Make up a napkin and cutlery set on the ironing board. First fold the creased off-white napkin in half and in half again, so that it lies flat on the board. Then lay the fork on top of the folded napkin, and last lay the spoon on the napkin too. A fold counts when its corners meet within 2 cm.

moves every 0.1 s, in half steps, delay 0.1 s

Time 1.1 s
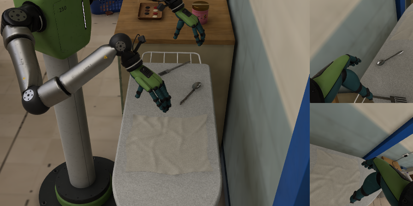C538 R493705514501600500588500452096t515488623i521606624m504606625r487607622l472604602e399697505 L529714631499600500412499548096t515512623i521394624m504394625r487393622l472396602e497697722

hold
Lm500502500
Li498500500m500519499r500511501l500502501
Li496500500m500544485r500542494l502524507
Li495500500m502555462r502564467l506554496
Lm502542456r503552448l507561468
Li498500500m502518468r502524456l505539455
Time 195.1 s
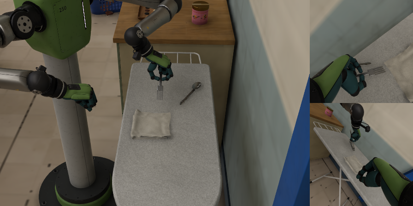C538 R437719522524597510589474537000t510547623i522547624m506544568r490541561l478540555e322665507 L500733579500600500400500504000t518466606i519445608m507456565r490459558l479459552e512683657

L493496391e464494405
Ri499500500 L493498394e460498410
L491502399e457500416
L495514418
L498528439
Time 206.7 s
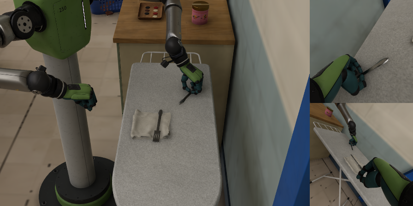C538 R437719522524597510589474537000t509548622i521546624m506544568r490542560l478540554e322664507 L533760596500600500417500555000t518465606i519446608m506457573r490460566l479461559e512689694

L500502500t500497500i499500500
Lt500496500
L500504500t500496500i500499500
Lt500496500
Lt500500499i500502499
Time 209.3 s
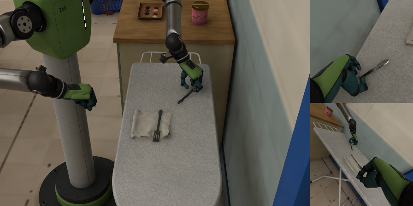C538 R437719522524597510589474537000t509548622i521546624m506544568r490542560l478540554e322664507 L532757597500600500420500561012t518473607i518434608m506457574r490459566l479461560e512687695

hold
L500502500
L500504500
L500504500
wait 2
L500502500
L500506500
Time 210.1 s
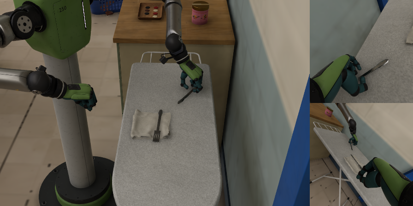C538 R437719522524597510589474537000t509548622i521546624m506544568r490542560l478540554e322664507 L532757597500600500420500561012t518472607i518434608m506456574r490459566l479461560e512688695

L498512501
L498516501
L500516500
L500514500
L498510501
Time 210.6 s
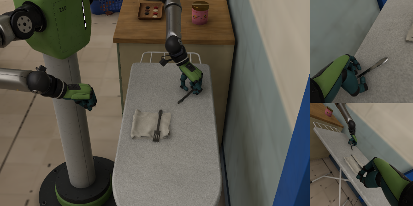C538 R437719522524597510589474537000t509548622i521546624m506544568r490542560l478540554e322664507 L532760597500600500420500561012t518472607i518434608m506456574r490459566l479461560e511689695

L500506500
L500506500
hold
L498504501
L498502501i499499500
Lt499501500
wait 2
Li500499501
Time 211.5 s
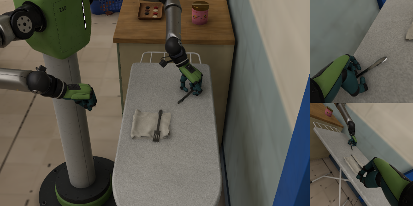C538 R437719522524597510589474537000t509548622i521546624m506544568r490542560l478540554e322664507 L532761597500600500420500561013t517473606i517433607m506456574r490459566l479461560e511690695

hold
Lt501498500i500501501
Lt500495500i500504501
hold
L500504500t500497500i500505500
Lt501498500i501505500
L500502500i501505500
Lt500498500i500504500
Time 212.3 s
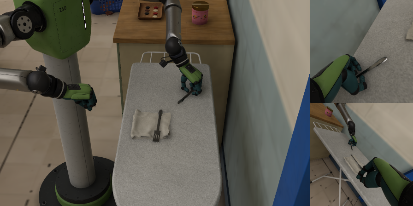C538 R437719522524597510589474537000t509548622i521546624m506544568r490542560l478540554e322664507 L532761597500600500420500561006t517468606i518438607m506457574r490459566l479461560e511690695

Lt500498500i500504500
Rt501498501 Lt500497500i500504500
Lt500497500i501504501
Lt500497500i501504501
Lt500500499i500501499
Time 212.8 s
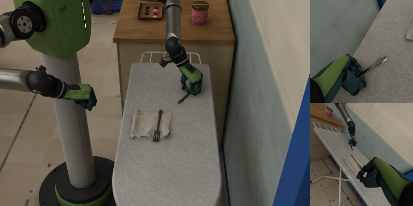C538 R437719522524597510589474537000t509548622i521546624m506544568r490542560l478540554e322664507 L532761597500600500420500561000t518465607i519444608m506457574r490459566l479461560e511690695

L498504501t500498498i500502498m500500497r500500498l500500498
Lr500500497
Lt500496499i500504499m500500497l501500497
Lm500500497r500500497
Lm500500497r500500497l501500497
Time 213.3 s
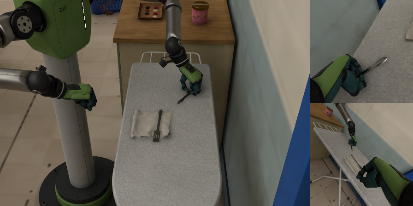C538 R437719522524597510589474537000t509548622i521546624m506544568r490542560l478540554e322664507 L532761597500600500420500561000t517465606i519444607m506456571r490460563l479461557e511690695

Rt502498501 Lt501496498m500500497
Lm500500497r500500497l500500498
hold
Li501504498m500500497r500499498l500499498
L500500500
L500498500
L500496500m500499499r499499499l500499499
